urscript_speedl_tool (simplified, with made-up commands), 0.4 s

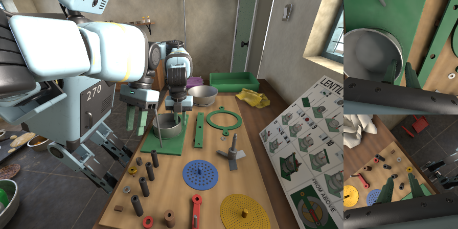R -133 262 363, -25 91 -33, -80 0 61, 36. L 5 392 568, 0 100 0, 98 0 -19, 22. Base. Camera 1265, -5 52 85, 100 9 0

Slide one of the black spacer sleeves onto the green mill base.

right: speedl(in_tool([-0.015, -0.036, 0.037, -0.23, 0.11, 0.48]), a=5)
right: rq_move(171)
left: speedl(in_tool([0.028, 0.028, -0.066, 0.00, 0.00, -0.16]), a=5)
left: rq_move(204)
set_base([0.000, 0.000, 0.000])
